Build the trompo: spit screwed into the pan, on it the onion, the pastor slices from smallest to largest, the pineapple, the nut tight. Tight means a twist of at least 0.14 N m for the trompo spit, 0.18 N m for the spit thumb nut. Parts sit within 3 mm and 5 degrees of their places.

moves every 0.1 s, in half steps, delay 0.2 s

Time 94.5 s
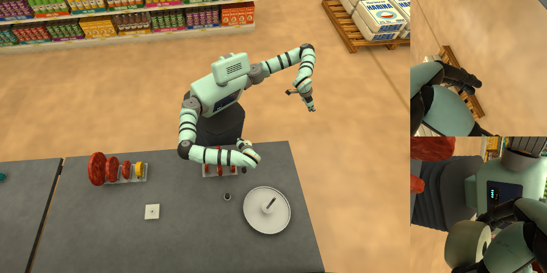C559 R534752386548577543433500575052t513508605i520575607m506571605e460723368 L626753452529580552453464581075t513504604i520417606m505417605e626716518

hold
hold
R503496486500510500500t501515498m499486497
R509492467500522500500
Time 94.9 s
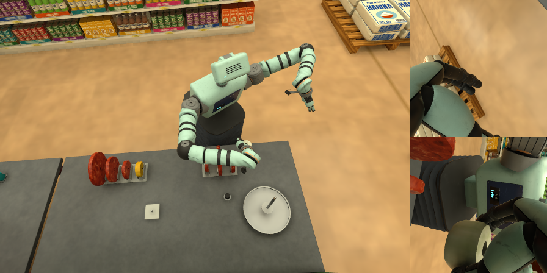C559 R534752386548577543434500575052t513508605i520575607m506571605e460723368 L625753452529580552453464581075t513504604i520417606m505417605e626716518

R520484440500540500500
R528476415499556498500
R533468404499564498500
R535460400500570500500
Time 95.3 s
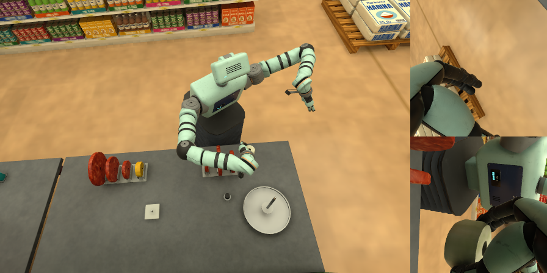C559 R537750375556577531452499588051t514509604i520575607m505571605e459723368 L625753452529580552453464581075t513504604i520417606m505417605e626716518

R537456399499572498500
R538458401497572499500
R540466399497572499500
R542474398499574498500t498514499
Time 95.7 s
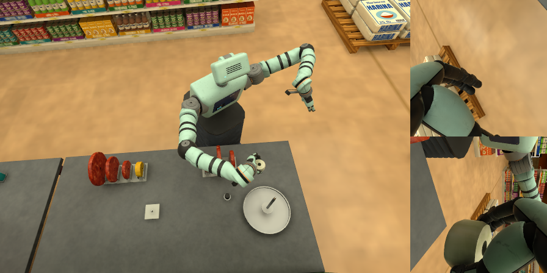C559 R546743351564577499502499600051t514509604i520575607m505571605e461722368 L625753452529580552453464581075t513504604i520417606m505417605e626716518

R543486400499572498500
R540496407496566498500
R530498431496550498500
R519498458498530497500
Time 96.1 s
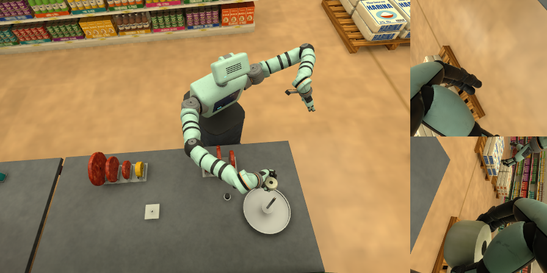C559 R555739327554578467553500585051t513509605i520575607m505571605e469721369 L625753452529580552453464581075t513504604i520417606m505417605e626716518

R508498480499516498500
R499498496497506499500
hold
hold
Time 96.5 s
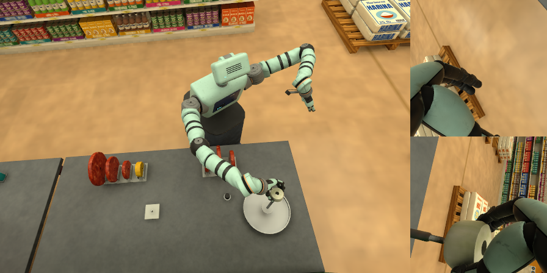C559 R559740318546577456569500572051t513509605i520575607m505571605e475721370 L625753452529580552453464581075t513504604i520417606m505417605e626716518

hold
R498496504
R499496506
hold
hold
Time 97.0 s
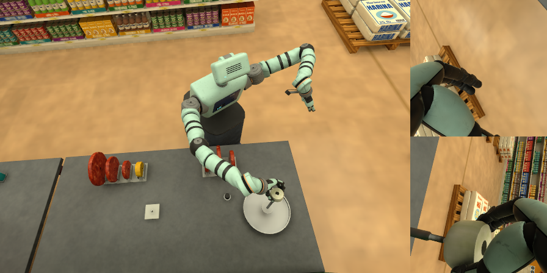C559 R559740318546577455569500572051t513509605i520575607m505571605e475721370 L625753452529580552453464581075t513504604i520417606m505417605e626716518

hold
R497500502502500503500
R498504501505500507500
R501514502507500510500
R500522500507500510500
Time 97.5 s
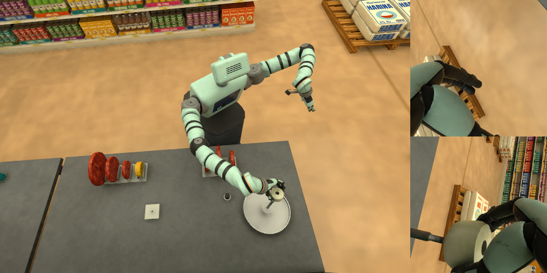C559 R559740318546577456569500572051t513509605i520575607m505571605e476721370 L625753452529580552453464581075t513504604i520417606m505417605e626716518

R498528501505500507500
R496534505
R495544506
R493552505
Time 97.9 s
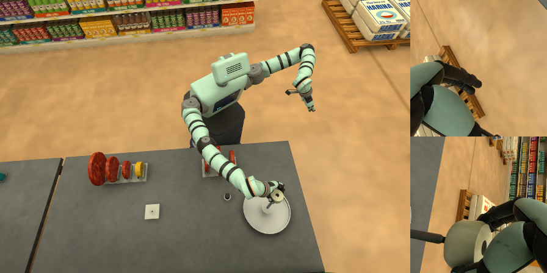C559 R559745317541582460569501573051t513509605i520575607m505571605e483723372 L626753452529580552453464581075t513504604i520417606m505417605e626716518

R495562503
R498570504
R498576504
R498576504
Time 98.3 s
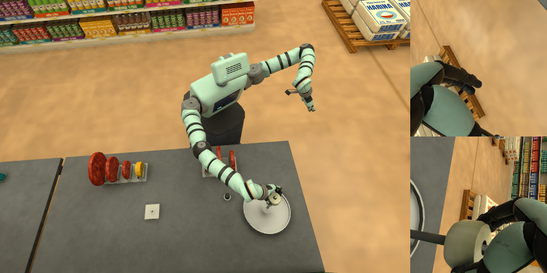C559 R559757318540582460569502572051t513509605i520575607m505571605e477729369 L625753452529580552453464581075t513504604i520417606m505417605e626716518

R495576503
R495574503
R498574504
R498570504
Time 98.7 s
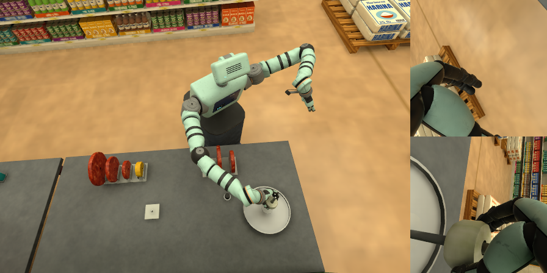C559 R559775318540582460569502572051t513509605i520575607m505571605e474738367 L625753452529580552453464581075t513504604i520417606m505417605e626716518

R498556504
R497540502
R498524504
R498510504t498511499m500489498
